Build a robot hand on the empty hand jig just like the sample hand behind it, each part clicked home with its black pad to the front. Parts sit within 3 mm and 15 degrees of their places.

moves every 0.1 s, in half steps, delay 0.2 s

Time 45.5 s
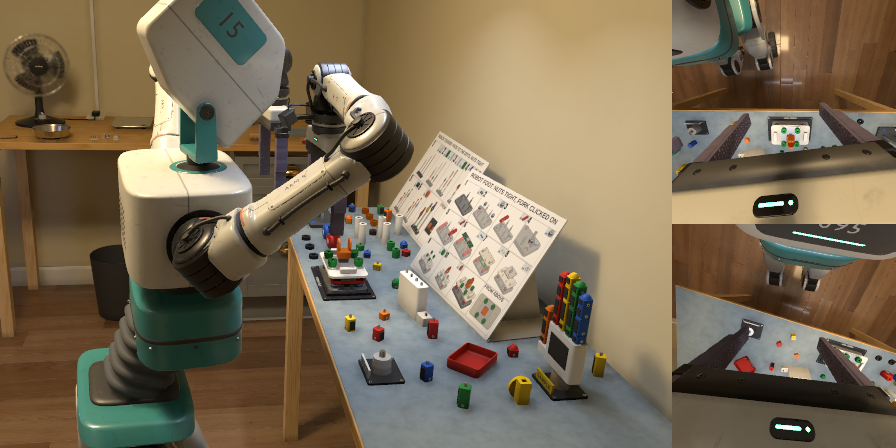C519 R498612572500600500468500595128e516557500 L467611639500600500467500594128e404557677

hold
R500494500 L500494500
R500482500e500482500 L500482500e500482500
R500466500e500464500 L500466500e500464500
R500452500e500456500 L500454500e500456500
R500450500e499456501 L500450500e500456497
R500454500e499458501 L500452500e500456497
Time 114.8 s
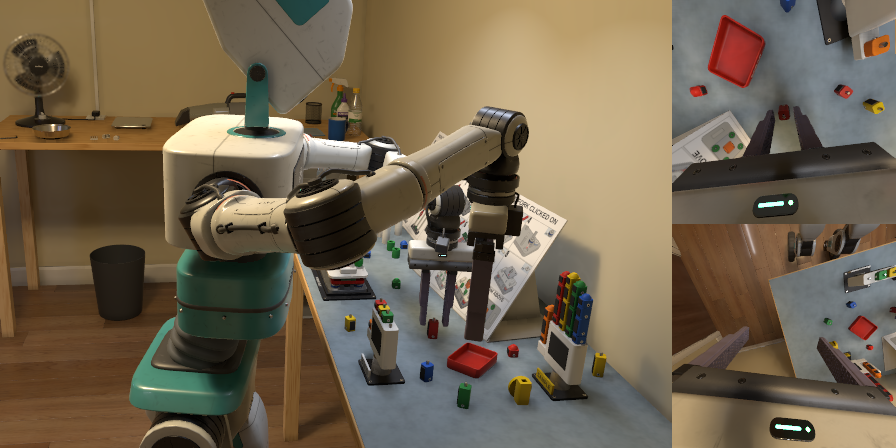C519 R554614482500600500523500597128e500564433 L558671588500600499400500501036e529599657

L500504500
hold
L500500500500500500464
hold
hold
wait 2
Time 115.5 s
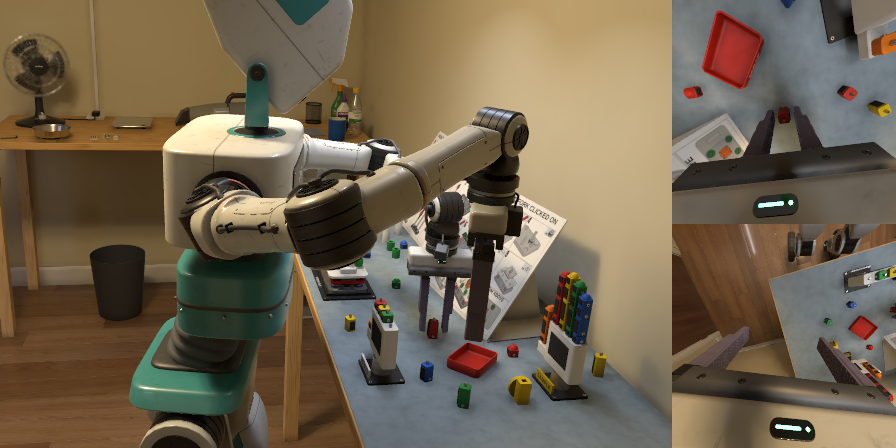C519 R554614482500600500523500597128e500564433 L558673587500600499400500501032e529600657

hold
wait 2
L500478500
L500452500
L500426500
L496412496
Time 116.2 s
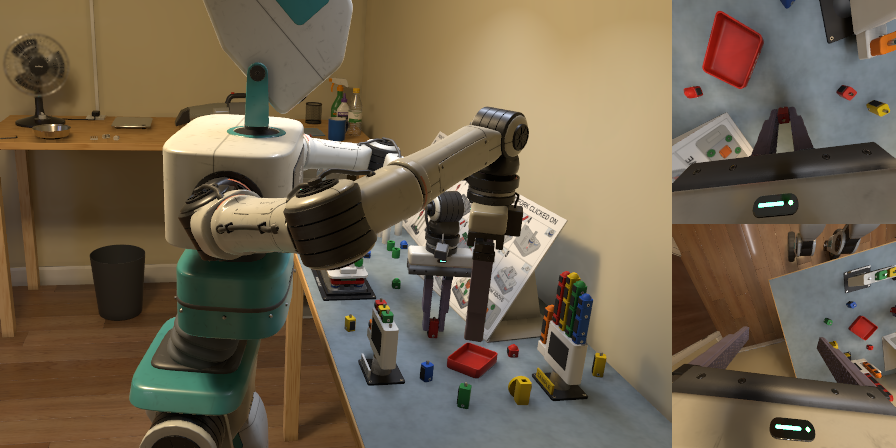C519 R554614482500600500523500597128e500564433 L558670587500600499400500501021e529597657

L481406482501496501500
L462410464501492501500
L443428446501490501500
L430446434501488501500
L423456427500486500500
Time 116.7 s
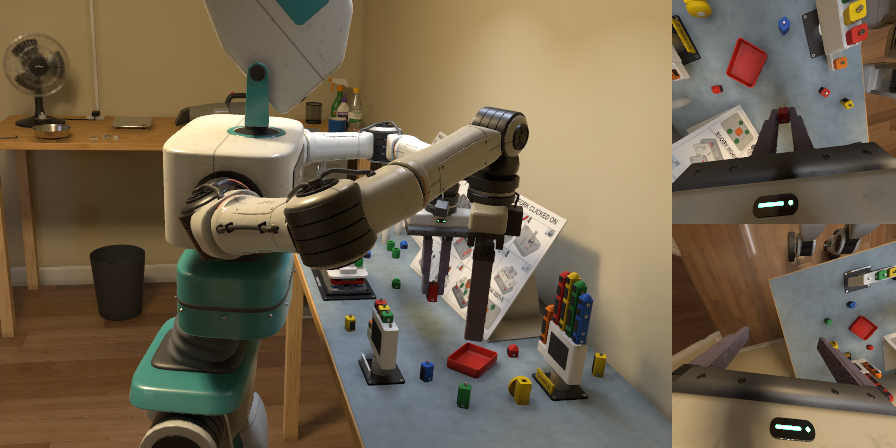C519 R554614482500600500523500597128e500564433 L552646582500600499400500497021e532587653

L423458427499484501500
L430466434499486501500
L439478442499490501500
L456488457499494501500
L470494473
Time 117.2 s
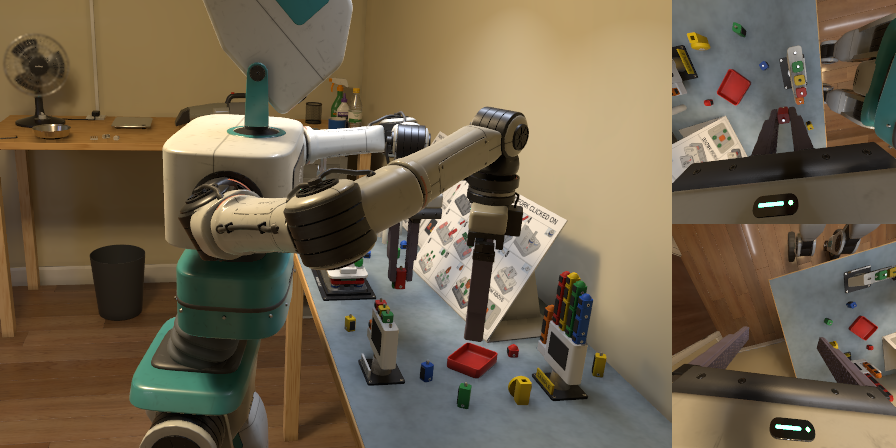C519 R554614482500600500523500597128e500564433 L532635563501600500401501485021e539581636

L485498486500498500500
hold
L501500499
hold
hold
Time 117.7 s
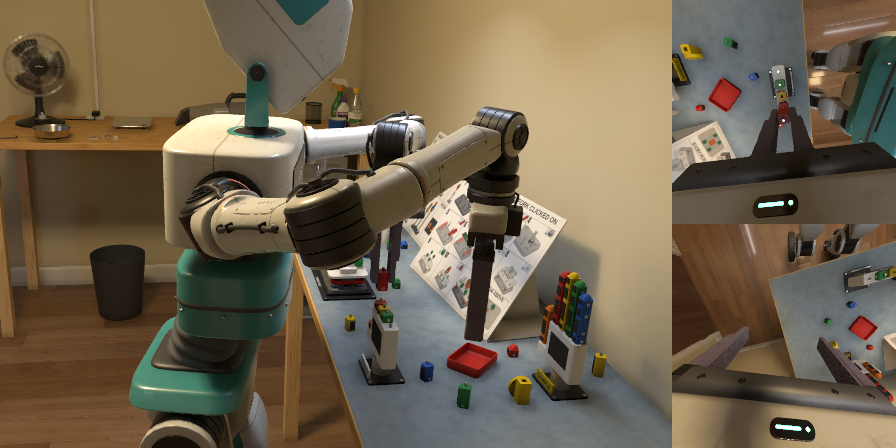C519 R554614482500600500523500597128e500564433 L526634558500600500402500482021e540579631

hold
hold
L499510501
L499522501
L500524500
L500520500
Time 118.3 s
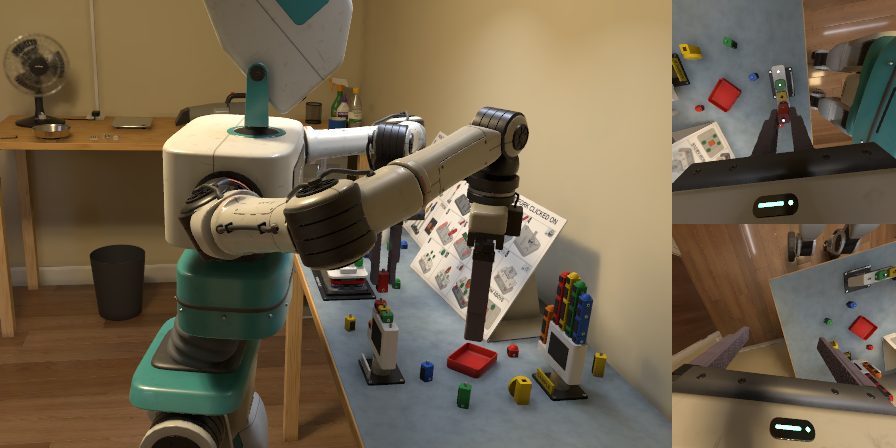C519 R554614482500600500523500597128e500564433 L527636558500600500402500482021e540581631

L500516500
L500516500
hold
hold
hold
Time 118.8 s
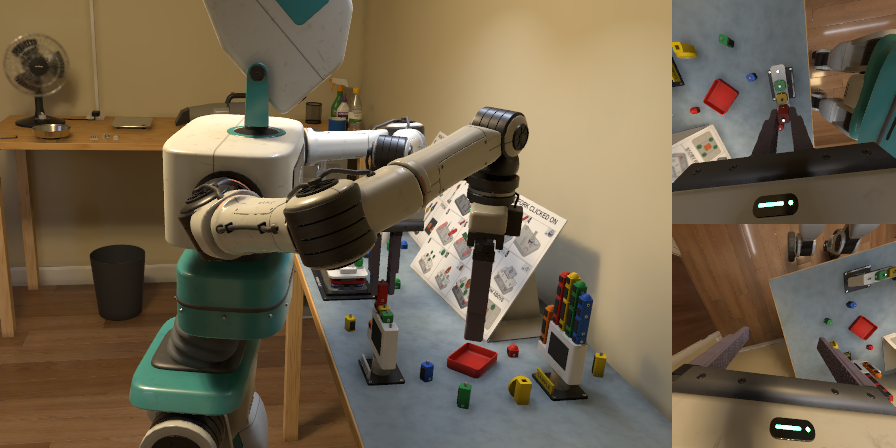C519 R554614482500600500523500597128e500564433 L527640558500600500402500482021e540583632

L500510500
L500516500
L500518500
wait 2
L500506500
L500498500
L500496500e500492500
L500494500e500490503
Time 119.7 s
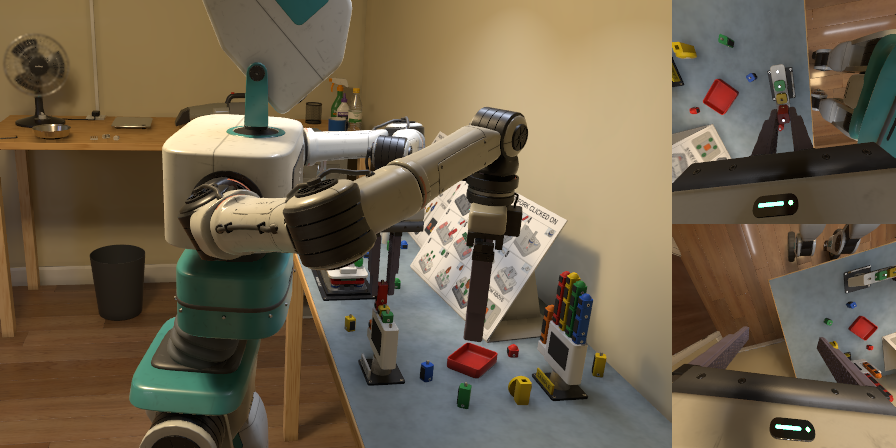C519 R554614481500600500523500597128e500565433 L527641558500600500402500482021e540583632

hold
hold
L500494500501500501500
hold
hold
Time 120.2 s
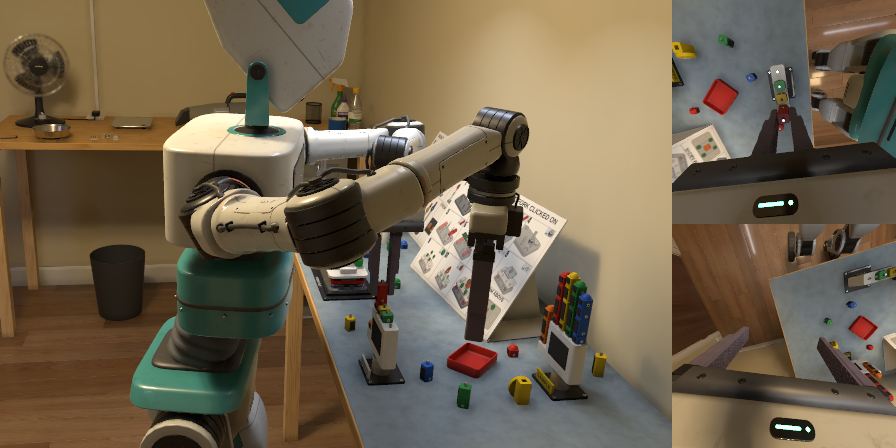C519 R554614482500600500523500597128e500564432 L527641558500600500402500482021e540582632

L500498500500500500516
L500500500
hold
hold
hold
hold
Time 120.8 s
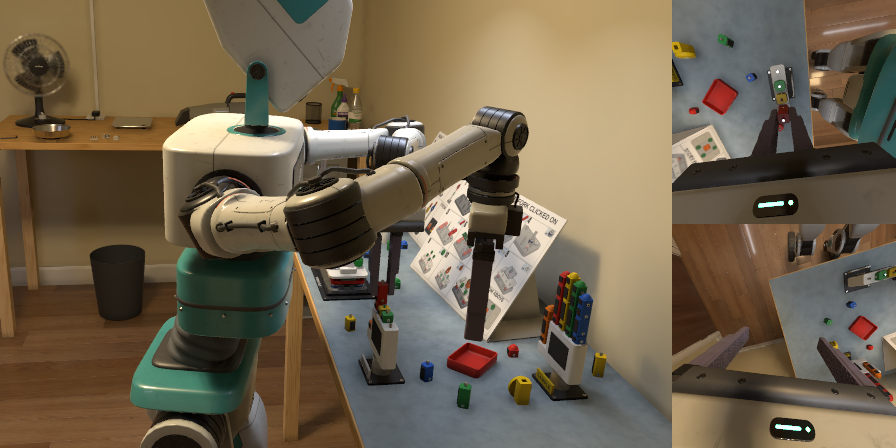C519 R554614482500600500523500597128e500564432 L527640558500600500402500482029e540582632

hold
hold
L500476503500502500500
L500454508500510500500
L501454528500534500500
L504474550500562500500e482474551
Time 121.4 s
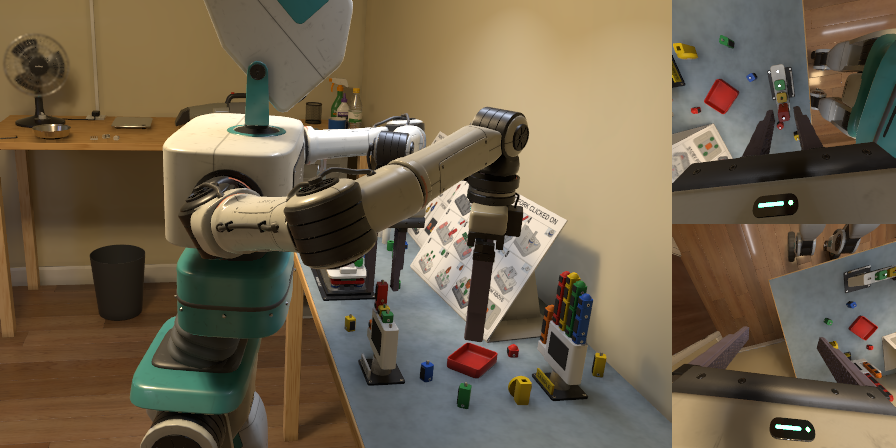C519 R554614482500600500523500597128e500564432 L527635559500600500401500485037e540580632

L508520566500580500500e477500570
L506566570500584500500e475542574
L505598565501578501500
L504608558501568499500
L502602544501546499500
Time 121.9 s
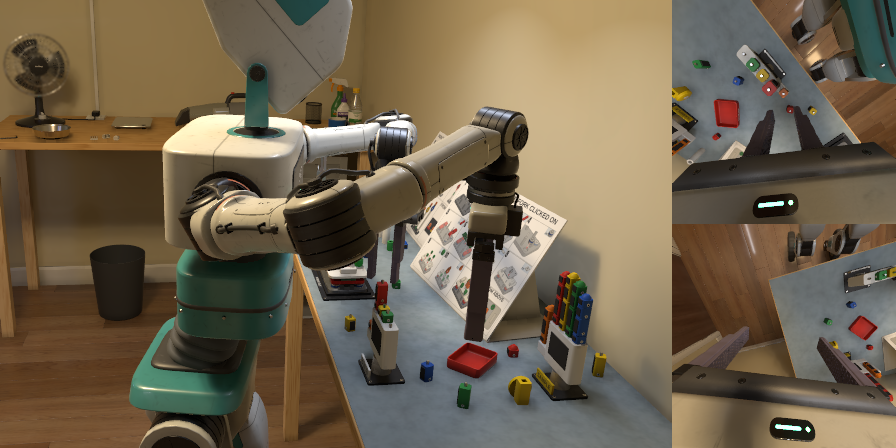C519 R554614482500600500523500597128e500565433 L528645575499600500414500551037e534585650

L501590528500524500500
L502568514500510500500
L501544507
L501520501
L500506500500500500500
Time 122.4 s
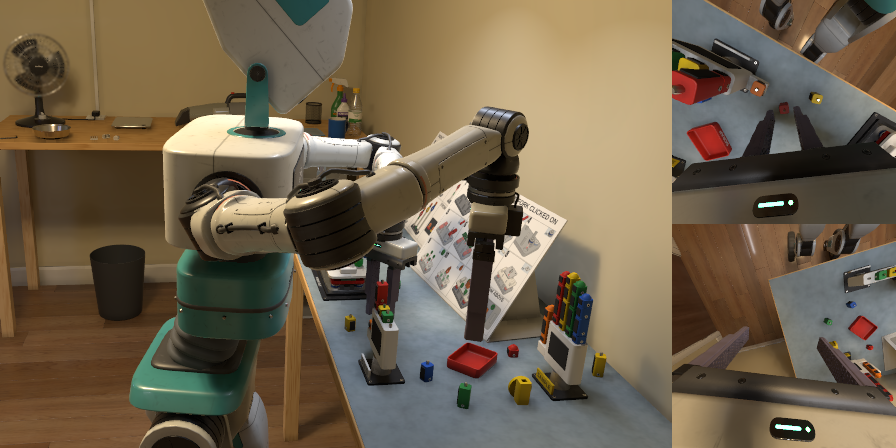C519 R554614482500600500523500597128e500565433 L529666582500600500429500570037e529598658

hold
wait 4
L501512499
L501524499501498499500
L500528500
L500528500500500500500
